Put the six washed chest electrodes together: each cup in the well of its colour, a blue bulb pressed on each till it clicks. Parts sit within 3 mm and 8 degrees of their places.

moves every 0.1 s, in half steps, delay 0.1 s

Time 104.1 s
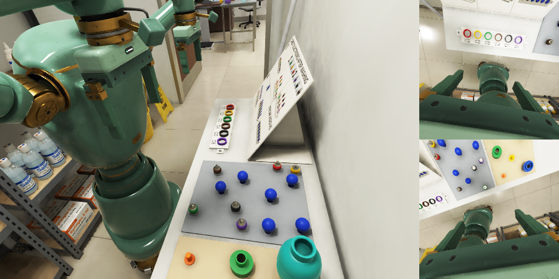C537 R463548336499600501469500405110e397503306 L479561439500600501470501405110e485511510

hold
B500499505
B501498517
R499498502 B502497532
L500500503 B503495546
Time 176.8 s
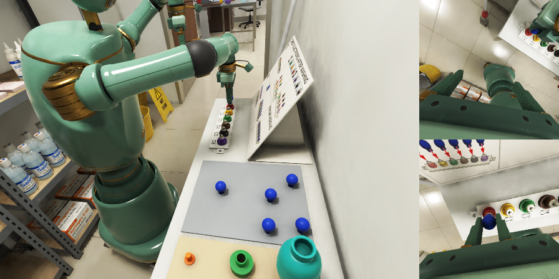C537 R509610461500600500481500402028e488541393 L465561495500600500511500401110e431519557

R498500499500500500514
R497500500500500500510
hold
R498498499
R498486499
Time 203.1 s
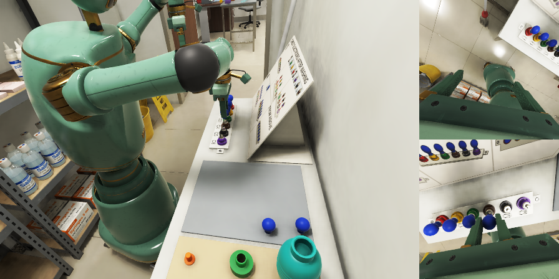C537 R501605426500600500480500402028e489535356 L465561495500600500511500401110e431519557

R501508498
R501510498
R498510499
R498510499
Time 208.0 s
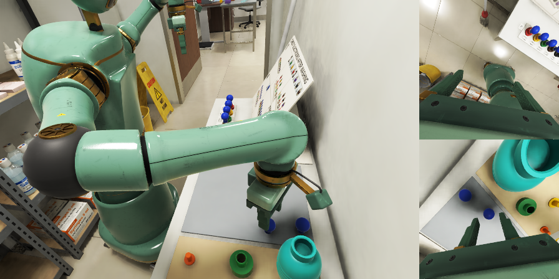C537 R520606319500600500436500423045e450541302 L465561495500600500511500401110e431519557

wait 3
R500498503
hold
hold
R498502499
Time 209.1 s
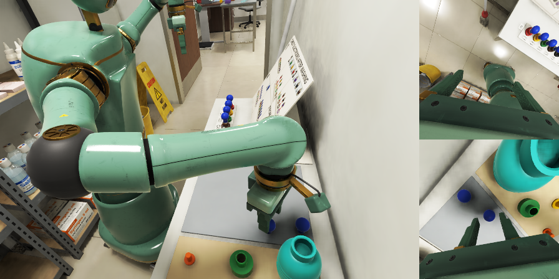C537 R520610319500600500436500423045e451542302 L465561495500600500511500401110e431519557

R497528500
R498514499
R498506499500502500500
hold
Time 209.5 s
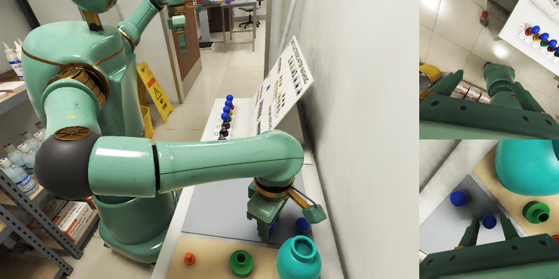C537 R520617319500600500436500423045e452543303 L465561495500600500511500401110e431519557

hold
R500498500500500500473
hold
hold
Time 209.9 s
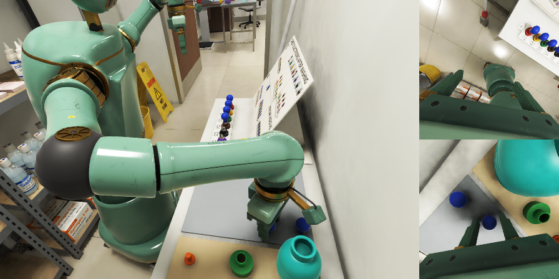C537 R520617319500600500436500423031e452543303 L465561495500600500511500401110e431519557

hold
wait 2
R498476503
R495452507
R492440521500498500500
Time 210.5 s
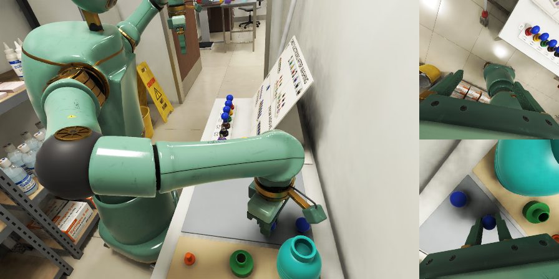C537 R520615319500600500436500423028e452543303 L465561495500600500511501401110e431519557

R489442539
R487458562500494500500
R482476583502490501500
R478488595500486503500
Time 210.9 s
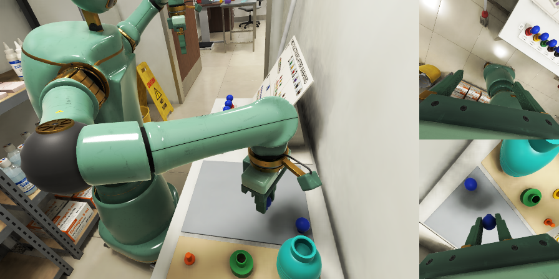C537 R518604328501600500438500422028e451539302 L465561495500600500511501401110e431519557

R477494601500484500500
R474496605500484500500
R474498605502482501500
R477498604502480501500e543482536
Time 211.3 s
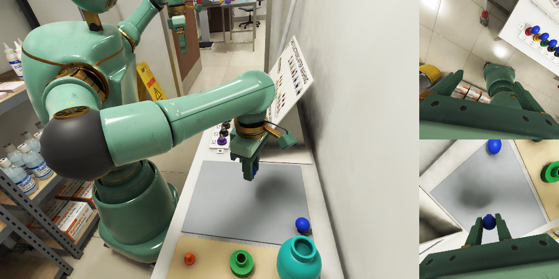C537 R514602347500600499446499416028e456537306 L465561495500600501511501401110e431519557

R477498604503480500500
R476496606503482500500
R476496606502482501500
R476496606500482500500
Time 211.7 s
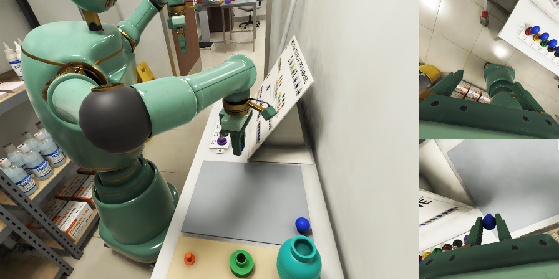C537 R508601372500600500460500409028e466534315 L465561495500600501511501401110e431519557

R476498606501482498500
R476498606503482500500
R477498604502484501500
R478504595502488501500
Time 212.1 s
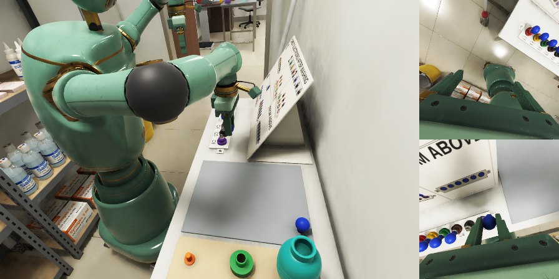C537 R503601395500600499473499404028e478532329 L465561495500600501511501401110e431519557

R482510580503490500500
R489518553503494500500
R493524530
R496516512500498500500
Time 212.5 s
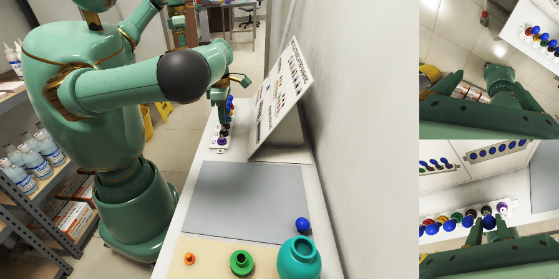C537 R500602412500600500480500402028e485533343 L465561495500600501511501401110e431519557

hold
R499500502
hold
hold
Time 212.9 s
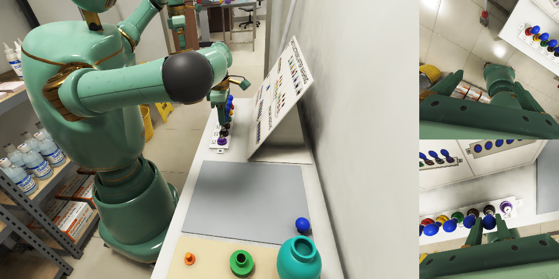C537 R499605414500600500481500402028e486534345 L465561495500600500511500401110e431519557

hold
R500500497
R500506497
R500510497
R498510499
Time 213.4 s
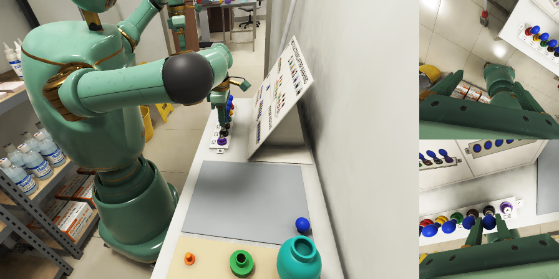C537 R499606414500600500481500402028e486535345 L465561495500600500511500401110e431519557

R498510499
R500510500
R500510500
R500510500
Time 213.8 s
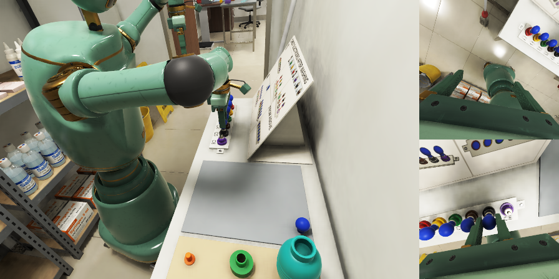C537 R499609414500600500481500402028e486536345 L465561495500600500511500401110e431519557

R500510500
R498512499
R498512499
R500500500
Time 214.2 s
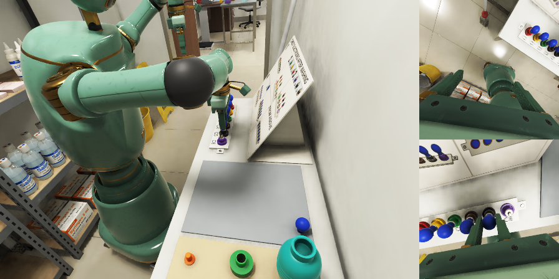C537 R499610414500600500481500402028e486537345 L465561495500600500511500401110e431519557

hold
hold
hold
hold
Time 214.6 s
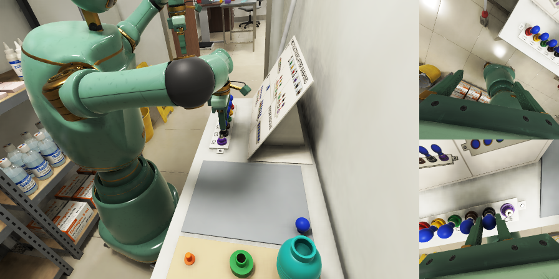C537 R500609414500600500481500402028e486537345 L465561495500600500511500401110e431519557

hold
R498500499500500500515
R498500499500500500510
hold
hold
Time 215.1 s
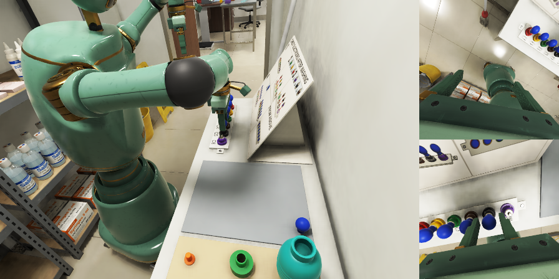C537 R499610414500600500481500402038e486537345 L465561495500600500511500401110e431519557

R500494500
R500472500
R501450496
R502446480500502500500
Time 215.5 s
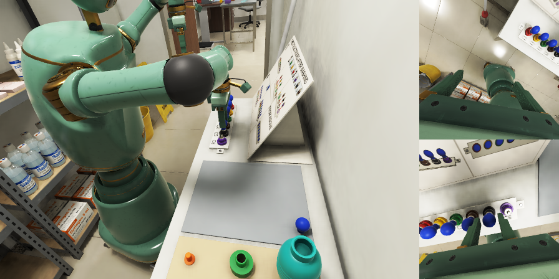C537 R500606414500600500481500402038e486535345 L465561495500600500511500401110e431519557

R508454461500504500505
R519472435500510500500
R526490413500516500504
R528500399500520500500
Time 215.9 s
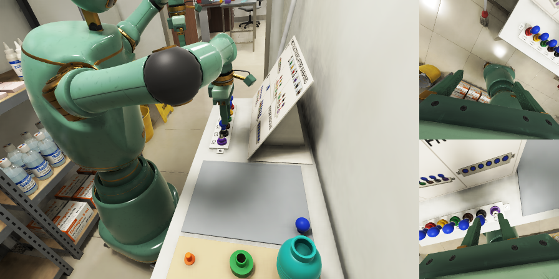C537 R503598403500600500475500403038e481530337 L465561495500600500511500401110e431519557

R531504395500524500505
R533504396500526500500
R533506396499526502503
R536506395497528500500
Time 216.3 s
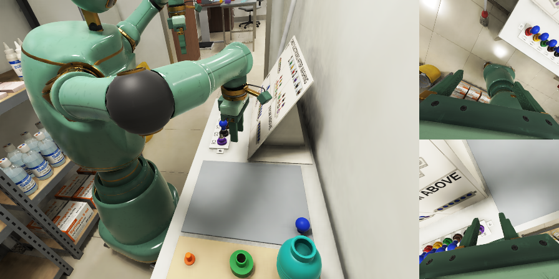C537 R510598380500600501458501409045e472532321 L465561495500600500511500401110e431519557

R537506396498530499500
R541504399498530499500
R545504399498530499500
R547504401498530499500
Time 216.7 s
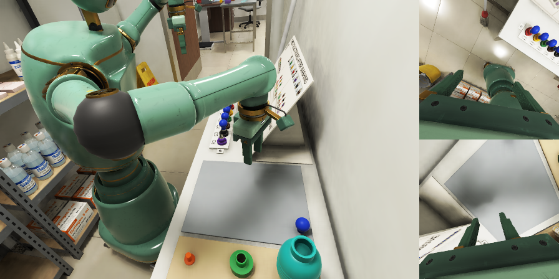C537 R518600357500600500439500421045e463535312 L465561495500600500511500401110e431519557

R548506402500528500500
R550506403500526500500
R550506403498524499500
R549508407498522499500
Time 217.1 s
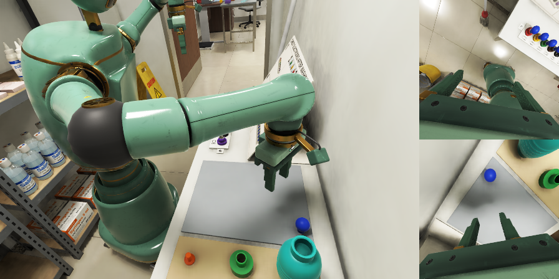C537 R528601338500600501425500434045e461537310 L465561495500600500511500401110e431519557

R544512418498518499500
R533520440498512499500
R522524462497508498500
R511514481
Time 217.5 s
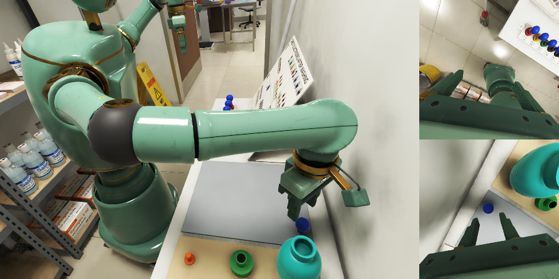C537 R537605319500600501416500445045e465540313 L465561495500600500511500401110e431519557

R503504495498500499500
hold
hold
R502516501
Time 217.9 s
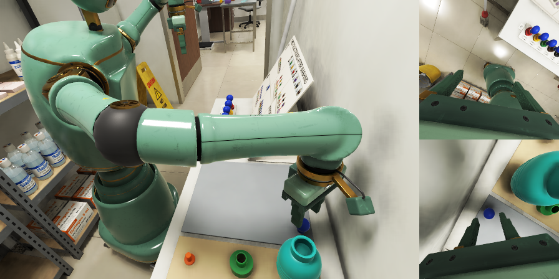C537 R538606318500600500416500446045e466541314 L465561495500600500511500401110e431519557

R502534501
R500542500
R499540502
R499526502
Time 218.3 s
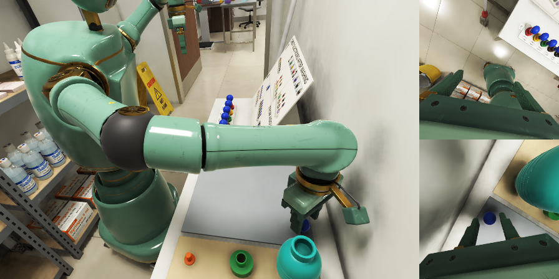C537 R538613318500600500416500446045e467544314 L465561495500600500511500401110e431519557

R500514500
hold
hold
R498498499500500500472
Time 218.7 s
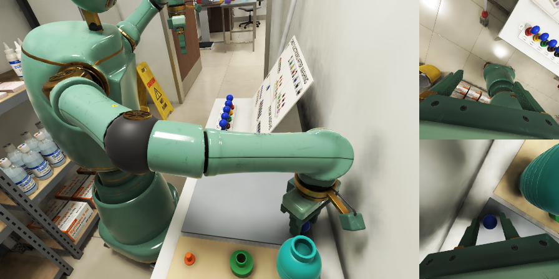C537 R539617318500600500416500446045e468546315 L465561495500600500511500401110e431519557

hold
hold
hold
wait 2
R498476503
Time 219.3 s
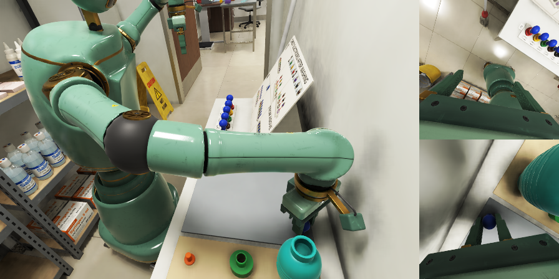C537 R538617318500600500416500446028e468546315 L465561495500600500511500401110e431519557

R495454507
R489442519500498500500
R483442534500496500500
R472456553499492502500e487472491
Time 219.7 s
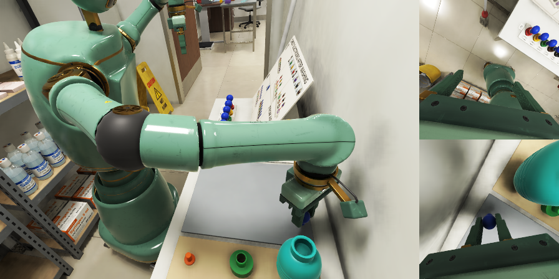C537 R537609320501600500416500445028e466542313 L465561495500600500511501401110e431519557

R464474570500484503500e485478490
R458488583502478501500e487488491
R455496591502476501500
R452498594502474501500
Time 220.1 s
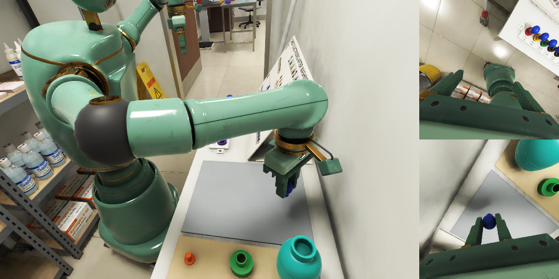C537 R530602335500600500423500436028e462537311 L465561495500600500511501401110e431519557

R452496594502472501500
R452496594502470501500
R452496594500468500500
R452498594500468500500
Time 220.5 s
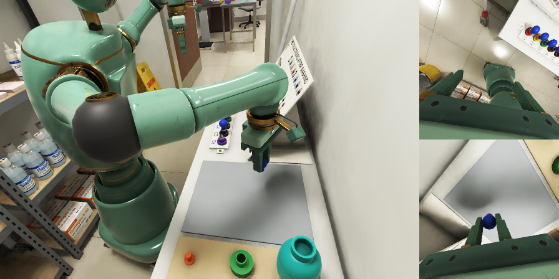C537 R520601355500600500438500421028e463536312 L465561495500600500511501401110e431519557

R454498595502470501500
R453498597502470501500
R451498595502470501500
R452496594502472501500
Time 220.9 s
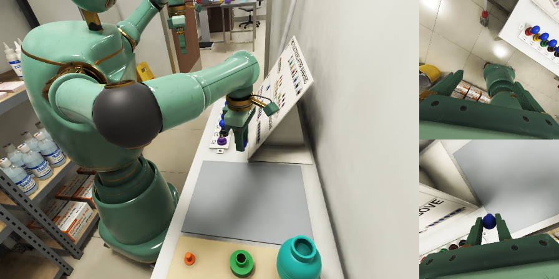C537 R510601376501600499458500409028e469534317 L465561495500600501511501401110e431519557

R454498592502476501500e539488555
R459504584502480501500
R464510570502484501500
R475520549502490501500
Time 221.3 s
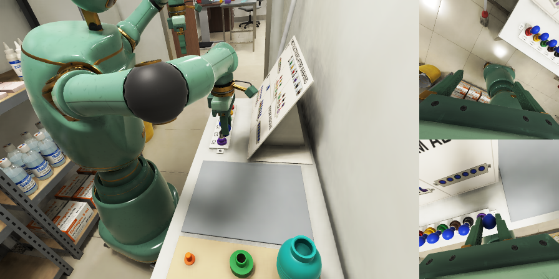C537 R501601395500600500476500403028e477532328 L465561495500600501511501401110e431519557

R486524527
R493516510500498500500
hold
hold
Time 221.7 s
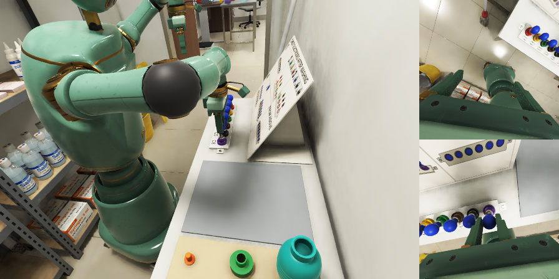C537 R497605402500600500480500402028e481534334 L465561495500600501511501401110e431519557

R500500500
R500504500
R499508502
R499510502
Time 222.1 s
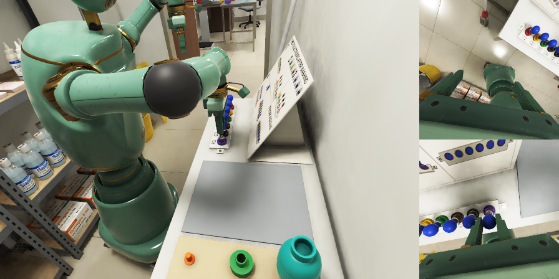C537 R497606402500600500481500402028e481534334 L465561495500600500511500401110e431519557

R498512499
R498510499
R498510499
R500510500
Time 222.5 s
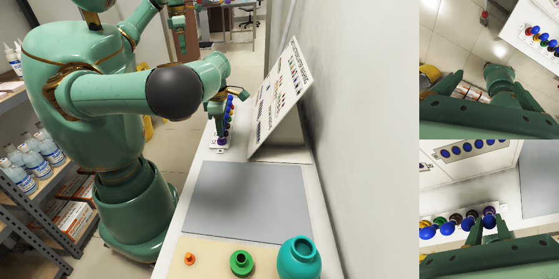C537 R497608402500600500481500402028e481536334 L465561495500600500511500401110e431519557

R500510500
R498510499
R498514499
hold
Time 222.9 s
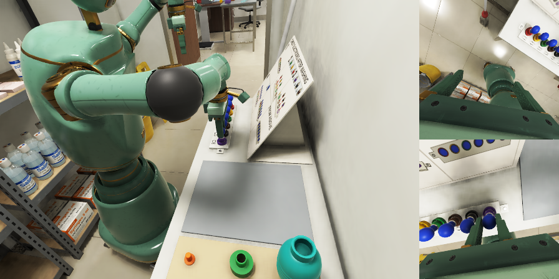C537 R497609403500600500481500402028e481537334 L465561495500600500511500401110e431519557

R500500500
hold
hold
R498500499
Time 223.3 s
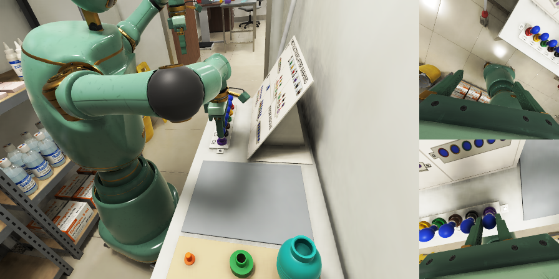C537 R497609403500600500481500402028e481537334 L465561495500600500511500401110e431519557

hold
hold
R498500499500500500515
R498500499500500500510
hold
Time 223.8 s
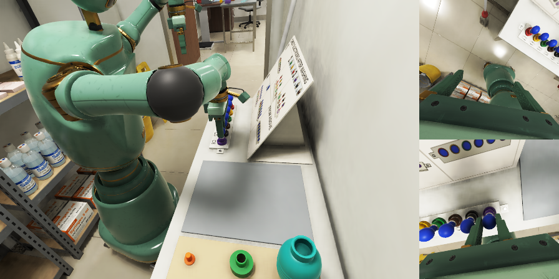C537 R497609402500600500481500402029e481537334 L465561495500600500511500401110e431519557

hold
R500488500
R500468500
R496446499
